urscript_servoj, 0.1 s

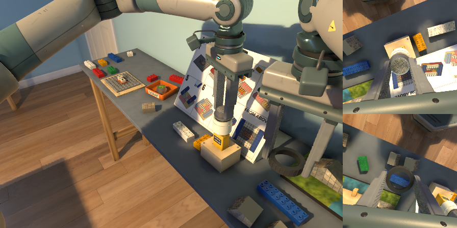R joints 101 19 -84 86 -79 100 -138, 628 -49 232, -2 0 -100, -45 90 1, 58. L joints 109 33 -104 91 106 -86 55, 650 189 188, 0 0 -100, 0 100 0, 39. Torso joints 631. Camera 342 -256 559, 27 77 -58, 92 -38 -6
servoj([1.7652, 0.3274, -1.4678, 1.5017, -1.3800, 1.7496, -2.4012]) # right
rq_move(139) # right
servoj([1.9078, 0.5813, -1.8228, 1.5904, 1.8506, -1.5025, 0.9633]) # left
rq_move(177) # left
set_torso([0.631])

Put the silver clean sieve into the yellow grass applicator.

rq_move(158) # right
servoj([1.9037, 0.5840, -1.8242, 1.5939, 1.8465, -1.4983, 0.9646]) # left
rq_move(184) # left
